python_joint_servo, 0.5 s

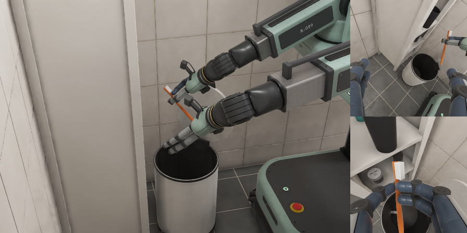R joints -11 70 22 -50 -52 162, 586 -215 630, 52 -52 -68, -61 -78 12, 3, tips 0 -31 146, 12 -10 131, -12 -10 130. L joints 12 83 91 49 -75 25, 626 113 725, 33 -68 -66, -73 -62 28, 126, tips 0 75 145, 12 -74 147, -12 -74 147. Torso joints 435. Camera 854 1082 1448, -16 -81 -57, -98 21 -1
right.servo_j([-0.195, 1.228, 0.022, -0.881, -0.905, 2.829])
right.gripper.move(0.003)
right.move_thumb(0.000, -0.031, 0.146)
right.move_index(0.012, -0.010, 0.131)
right.move_middle(-0.012, -0.010, 0.130)
left.servo_j([0.216, 1.454, 0.091, 0.862, -1.317, 0.439])
left.gripper.move(0.126)
left.move_thumb(0.000, 0.075, 0.145)
left.move_index(0.012, -0.074, 0.147)
left.move_middle(-0.012, -0.074, 0.147)
torso.move(0.435)

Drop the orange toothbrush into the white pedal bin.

right.servo_j([-0.202, 0.968, 0.076, -1.077, -0.782, 2.836])
right.gripper.move(0.000)
right.move_thumb(0.000, -0.027, 0.146)
right.move_index(0.012, -0.011, 0.130)
right.move_middle(-0.012, -0.012, 0.129)
